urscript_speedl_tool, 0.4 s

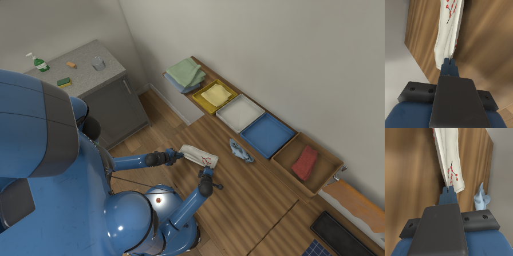R -5 1092 406, 6 69 72, 36 -69 63, 2. L -167 1092 499, 60 69 41, -36 69 -63, 2. Base. Camera 1138, -7 84 54, 100 9 0

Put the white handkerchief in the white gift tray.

speedl(in_tool([0.006, -0.077, -0.014, -0.12, -0.01, -0.05]), a=5) # right
rq_move(255) # right
speedl(in_tool([0.007, 0.077, -0.014, 0.13, -0.01, 0.04]), a=5) # left
rq_move(252) # left
set_base([0.000, 0.000, 0.000])
